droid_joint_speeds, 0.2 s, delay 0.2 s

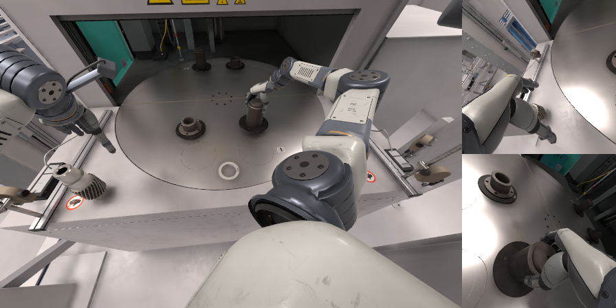R joints 55 92 -71 61 124 -47 -44, 381 -591 115, -1 0 -100, 100 0 -1, 70, tips 17 6 125, 22 90 125, 4 91 125, -13 85 122, -28 87 109. L joints 91 6 -74 79 53 -93 67, 530 -54 255, 0 0 -100, -100 0 0, 96, tips 15 12 123, 21 -106 124, 4 -106 125, -13 -107 122, -28 -104 102. Torso joints 669. Camera 89 -60 552, 39 -46 -80, -77 -64 0

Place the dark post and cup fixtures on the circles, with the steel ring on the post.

[0.00, 0.02, 0.00, 0.04, -0.01, 0.01, 0.03, 0.43, 0.000, 0.000, 0.000, 0.000, 0.000, 0.000, 0.000, 0.000, 0.000, 0.000, 0.000, 0.000, 0.000, 0.000, 0.000, 0.00, 0.01, 0.00, 0.02, 0.00, 0.00, 0.01, 0.00, 0.000, 0.000, 0.000, 0.000, 0.000, 0.000, 0.000, 0.000, 0.000, 0.000, 0.000, 0.000, 0.000, 0.000, 0.000, 0.000]
